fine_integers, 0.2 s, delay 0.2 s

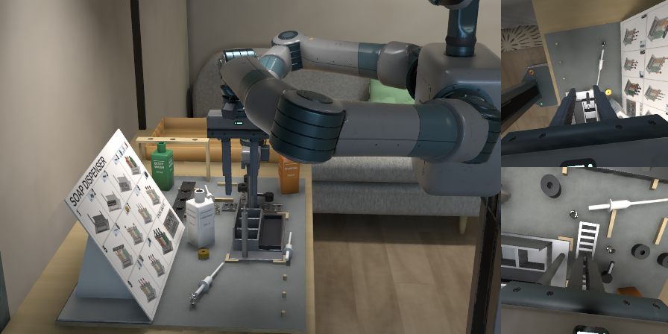R 523 -166 872, 0 0 -100, -1 -100 0, 7. L 522 201 1068, -1 0 -100, 100 0 -1, 40. Base. Camera 406 1586 1661, 6 -93 -37, -100 -7 -1
52308,-16611,87225,31400,-160,25,695,52223,20141,106762,-22196,-22208,85,3984,0,0,0

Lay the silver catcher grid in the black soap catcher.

52294,-16516,96054,31143,-4008,31,0,52214,20148,106775,-22195,-22207,82,3984,-1,-6,-3
